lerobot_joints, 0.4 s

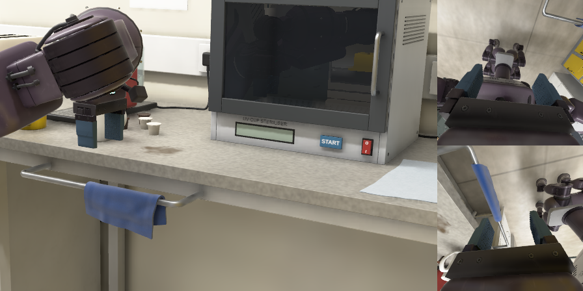R joints 106 124 -59 135 113 -86 131, 510 -388 1013, 1 0 -100, -100 1 -1, 69. L joints 155 52 -63 116 131 -100 107, 459 -3 1193, 0 0 -100, 0 -100 0, 94. Torso joints 83. Camera -498 -1166 1294, 86 45 -23, 47 -88 3
{"right_j1.pos": 106.3, "right_j2.pos": 123.8, "right_j3.pos": -59.4, "right_j4.pos": 134.6, "right_j5.pos": 113.1, "right_j6.pos": -85.9, "right_j7.pos": 130.7, "right_grip.pos": 73, "left_j1.pos": 154.7, "left_j2.pos": 51.9, "left_j3.pos": -63.0, "left_j4.pos": 116.5, "left_j5.pos": 131.2, "left_j6.pos": -100.0, "left_j7.pos": 106.7, "left_grip.pos": 100, "t1.pos": 83.0}

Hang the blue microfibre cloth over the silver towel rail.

{"right_j1.pos": 106.2, "right_j2.pos": 123.5, "right_j3.pos": -59.3, "right_j4.pos": 134.4, "right_j5.pos": 113.4, "right_j6.pos": -86.3, "right_j7.pos": 130.7, "right_grip.pos": 100, "left_j1.pos": 154.8, "left_j2.pos": 52.0, "left_j3.pos": -62.9, "left_j4.pos": 116.5, "left_j5.pos": 131.2, "left_j6.pos": -100.0, "left_j7.pos": 106.7, "left_grip.pos": 100, "t1.pos": 82.9}
